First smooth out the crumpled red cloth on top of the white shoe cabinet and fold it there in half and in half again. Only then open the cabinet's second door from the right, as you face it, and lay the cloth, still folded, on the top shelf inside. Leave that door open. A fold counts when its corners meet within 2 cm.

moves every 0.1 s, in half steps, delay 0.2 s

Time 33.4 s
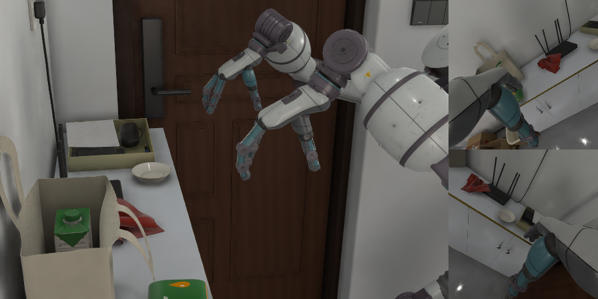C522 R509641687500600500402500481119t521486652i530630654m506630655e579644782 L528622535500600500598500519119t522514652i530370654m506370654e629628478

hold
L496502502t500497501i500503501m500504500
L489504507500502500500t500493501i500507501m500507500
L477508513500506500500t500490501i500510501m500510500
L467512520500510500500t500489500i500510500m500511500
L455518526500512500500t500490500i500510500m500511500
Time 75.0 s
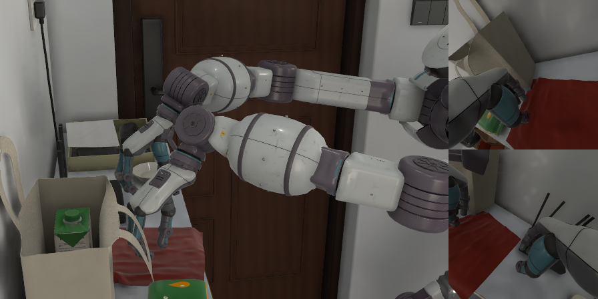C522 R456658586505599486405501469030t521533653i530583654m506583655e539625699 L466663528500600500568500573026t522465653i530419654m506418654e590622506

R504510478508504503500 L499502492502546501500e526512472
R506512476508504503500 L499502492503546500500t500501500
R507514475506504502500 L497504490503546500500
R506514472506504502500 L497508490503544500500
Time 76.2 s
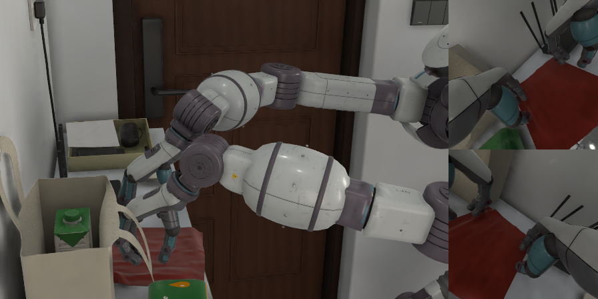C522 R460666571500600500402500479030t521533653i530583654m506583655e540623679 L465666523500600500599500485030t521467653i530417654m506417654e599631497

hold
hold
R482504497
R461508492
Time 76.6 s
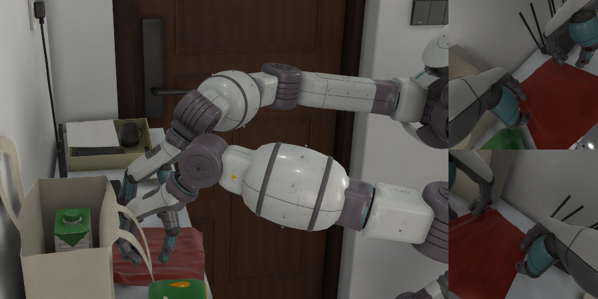C522 R460666570500600500402500478030t521533653i530583654m506583655e540623679 L465666523501600501599500484030t521467653i530417654m506417654e599631497

R437512487
R427516484
R440522486
R461528492502500501500
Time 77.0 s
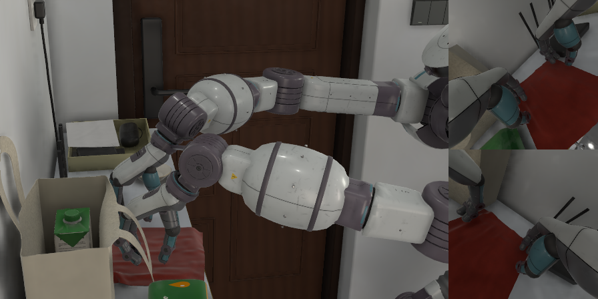C522 R450668568501600500402501478030t521533653i530583654m506583655e541624671 L465666523500600500599500484030t521467653i530417654m506417654e599631497

R480526497
R494520498
R500512500
hold
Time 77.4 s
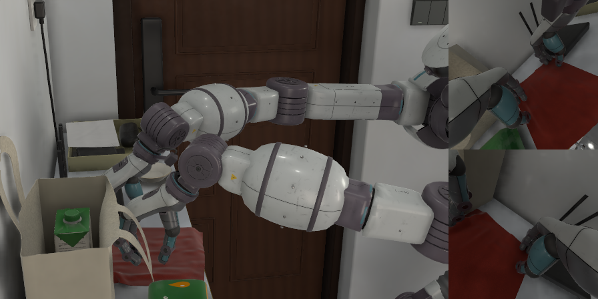C522 R442673567501600501402501478030t521533653i530583654m506583655e543628660 L465666523501600500599500484030t521467653i530417654m506417654e599631497

hold
Rm500501500
Ri500501500
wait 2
Ri500501501m499501500
R500504500
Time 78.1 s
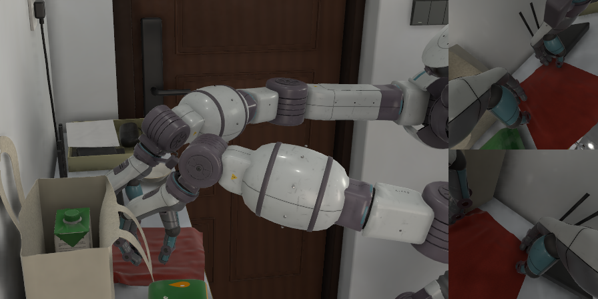C522 R442674567500600501402500478030t521533653i530583654m506583654e543628660 L465666523501600501599500484030t521467653i530417654m506417654e599631497

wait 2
Rm501499500
R497504500i500501500
R493504499500498500500
R486504499500494500500
R480504500498492499500
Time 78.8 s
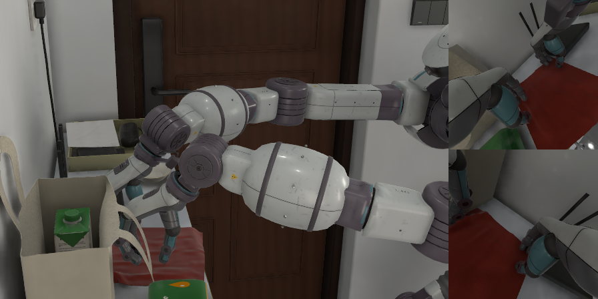C522 R442674567500600500402500478030t521532653i530583655m506583655e543628661 L465666523501600500599500484030t521467653i530417654m506417654e599631497

R478504498498492499500i500502500
R476504499500492500500
R478504498500492500500
R483504499500494500500
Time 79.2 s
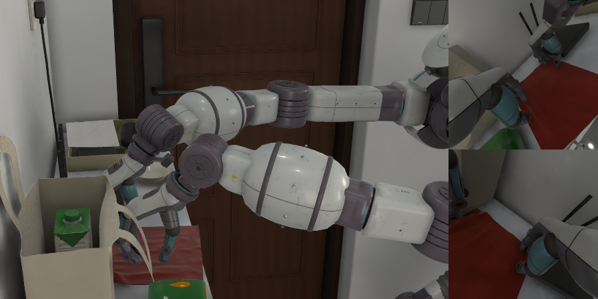C522 R439674566500600499404500473030t521532653i530582654m506583654e543629657 L465666523500600500599500484030t521467653i530417654m506417654e599631497

R490504500500496500500i500502501m499501500
hold
R497504500
hold
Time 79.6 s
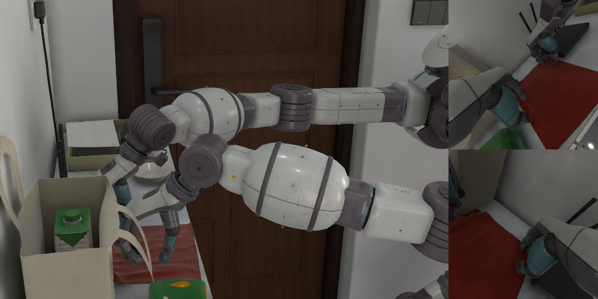C522 R435674566501600500405500469030t521532653i530583654m506583654e545630651 L465666523500600500599500484030t521467653i530417654m506417654e599631497

Ri500503500m501500500
R498500499
R498488499
R507476501 L497502500
R519464505i500499500 L497502500499498502500
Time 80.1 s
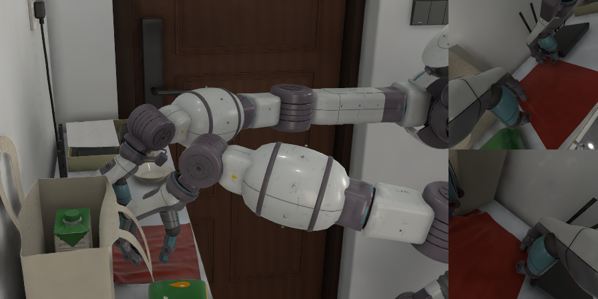C522 R435674566500600499405500469031t521532653i530584654m506583654e545630651 L465666523501600500599500484030t521467653i530417654m506417654e599631497

R537468511i500498500 L493502502497494500500
R556482516500502500500 L488504503497488500500
R564498519501504498500 L484508505497488500500
R561506517501504498500 L485514503496488502500
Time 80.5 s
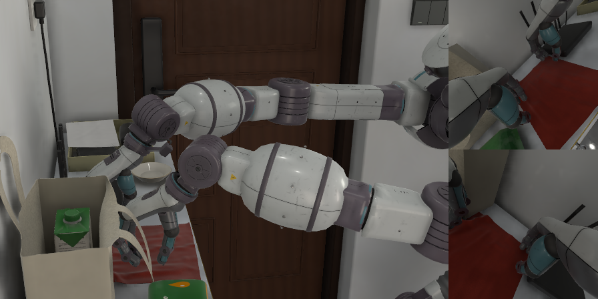C522 R439668567500600500405500469031t521532653i530584655m506583654e543626659 L464666523500600500599500486030t521467653i530417654m506417654e598631497

R547512508 L490520503497490500500
R528520504 L494528501
R510524503 L497528500
R502520501 L498526499
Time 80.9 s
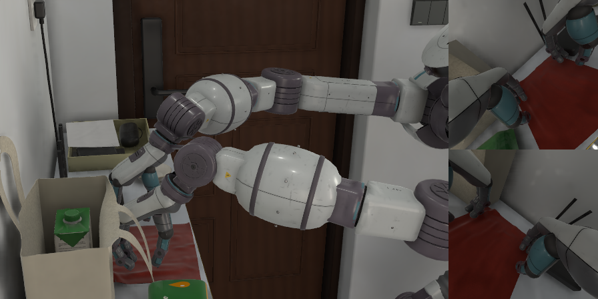C522 R452668570499600500404499471031t521532653i530583655m506583654e540625675 L461669524500600498600500495030t521467653i530417654m506417654e596631499

R500512500 L500514500
hold
hold
L500500500
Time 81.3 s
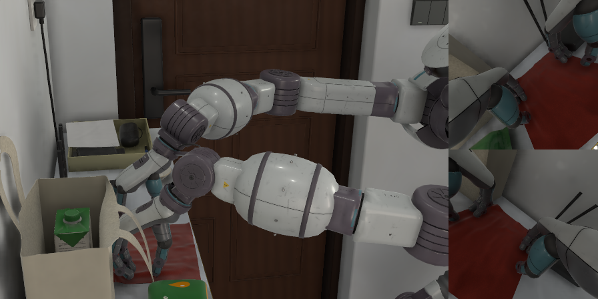C522 R453672571500600500404500471031t521532653i530583655m506583654e539627677 L461674524500600498600499495030t521467653i530417654m506417654e596634499

hold
hold
hold
R500502500
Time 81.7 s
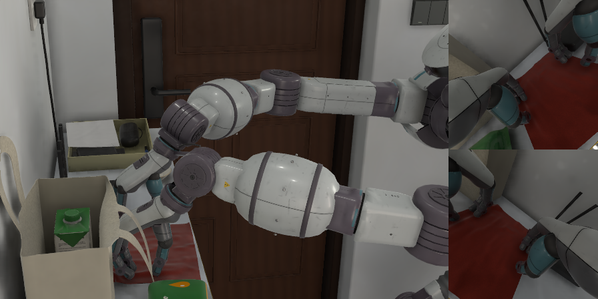C522 R453673571500600500404500471031t521532653i530583655m506583654e540627677 L461674524500600498600500495030t521467653i530417654m506417654e596634499

R500506500 L500504500
R500510500 L500510500
R500510500 L500514500
R500510500 L501514498
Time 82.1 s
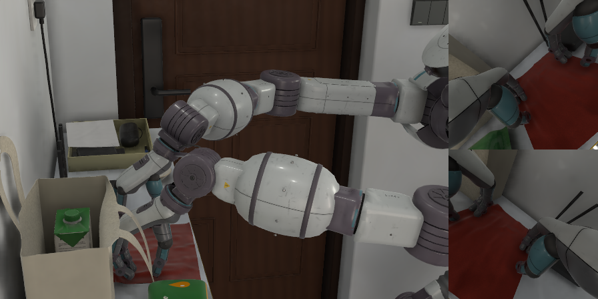C522 R453673571500600500404500471031t521532653i530583655m506583654e539627677 L461675524500600498600500495030t521467653i530417654m506417654e596634499

R500512500
R498516499t500502500i500498500m500498500 Lt500498500i500502500m500502500
Rt500504500i500495500m500495500 L498516499t500496500i500504500m500504500
Lm500504500
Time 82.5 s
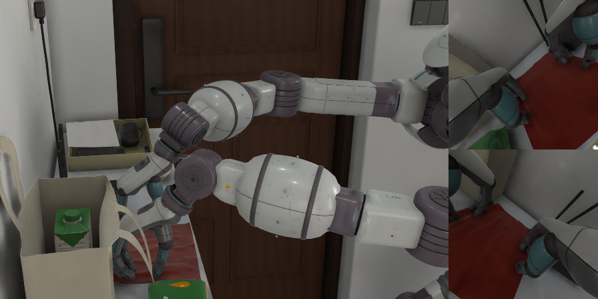C522 R453674571500600500404500471030t521533653i530584655m506583654e539628677 L461675524499600498600500495029t521467653i530417654m506417654e597635499

Rt501505500i500495500m500495500 Lt500496500i500505500m500504500
Rt501505500i500495500m500495500 L497518498t501496500i500505500m500504500
Rt501505500i500495500m500495500 Lt501495500i500505500m500504500
Rt500505500i500494500m500495500 Lt501495500i500506500m500505500
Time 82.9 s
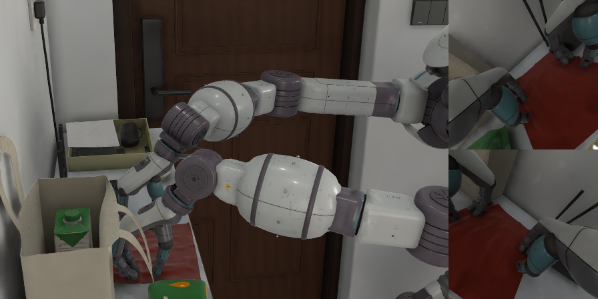C522 R454674571500600500404500471022t521535653i530579655m506578654e539628677 L461675524500600498600500495023t521465653i530420655m506422654e597635499

Rt500506500i500494500m500495500 Lt501494500i500506500m500505500
Rt500506500i500494500m500495500 Lt500494500i500506500m500505500
Rt501507500i500494500m500495500 Lt500493499i500506499m500505500
Rt501508499i500494500m500495500 Lt500492499i500506500m500505500
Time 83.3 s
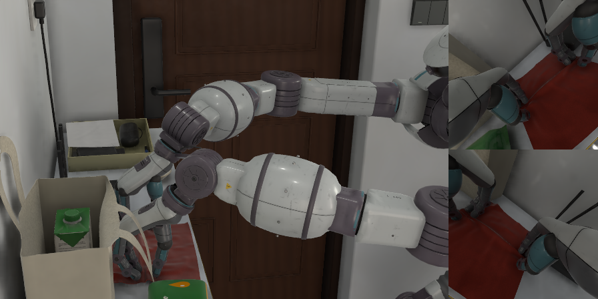C522 R454674571500600500404500471012t521539654i530572655m506571654e539628677 L461675524500600498600500495015t521463654i530427655m506428654e597635499

Rt501509499i500494500m500495500 Lt500491499i500506500m500505500
Rt500508499i500493499m500495500 Li500505500m500505500
Rt500507500m500495500 L494518498t501493499i500506499m500505500
Rt500506500m500496500 Lt501493499i500505499m500505500
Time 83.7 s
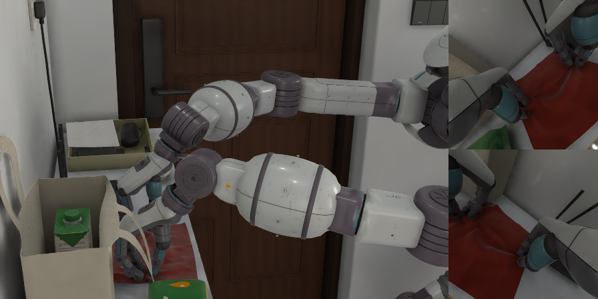C522 R454674571500600500404500471000t521546654i530565655m506565655e539628677 L461675524500600498600500495002t521457654i530434655m506434654e596635499

Rt500507499
Rt501512496i500492497m500497498 Lt501493500
Rt503524491i499484494m500493496 Lt501493500
Rt504535484i498477489m501490494 Lt501492499
